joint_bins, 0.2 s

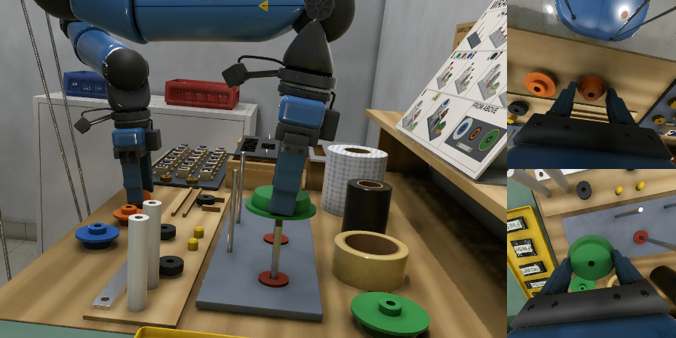R joints 8 21 73 -1 -100 -8, 537 -282 133, -10 -1 -99, 0 100 -1, 74. L joints -54 -10 92 -7 -78 55, 277 -13 31, 14 1 -99, 0 100 1, 56. Torso joints 832. Base. Camera 525 -860 303, -5 97 -24, 99 7 8

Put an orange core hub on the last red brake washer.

128 128 126 128 130 128 175 128 128 127 128 129 128 152 128 128 128 128
